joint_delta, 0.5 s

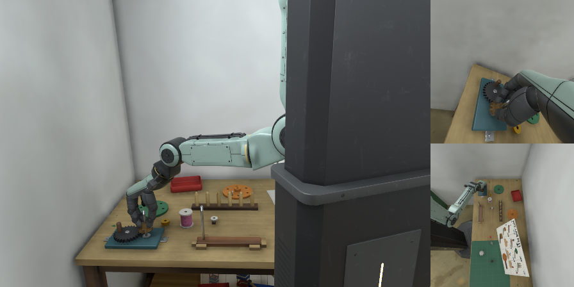R joints -46 -6 88 1 -45 -1, 377 336 827, 0 0 -100, 69 73 0, 12, tips 19 40 148, 31 70 150, 8 72 150, -13 48 74. Torso joints 835. Base. Camera -502 328 1321, 93 -24 -29, -26 -96 -5

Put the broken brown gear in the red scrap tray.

R500486633499380502488t501513497i498492498m500494498r500501495 B500500500
